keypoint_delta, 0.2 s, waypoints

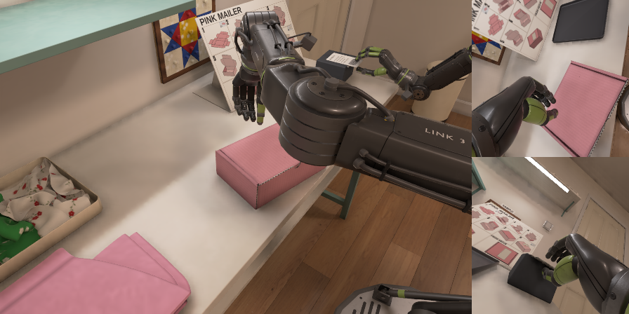R 441 519 1144, -80 31 52, -26 -95 17, 21, tips 15 29 124, 21 65 125, 4 66 125, -12 66 122, -28 68 109. L 56 442 679, 5 95 -30, 13 -31 -94, 10, tips 15 -34 125, 21 -59 125, 4 -60 125, -13 -60 122, -28 -62 109. Base. Camera 596, 0 64 77, 100 0 0

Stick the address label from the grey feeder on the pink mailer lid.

R495500502500496502503505501t500504500i500498500m500499500r500500500l500499500 L500500500t500500500i500500500m500501500r500500500l500500500 B500500500
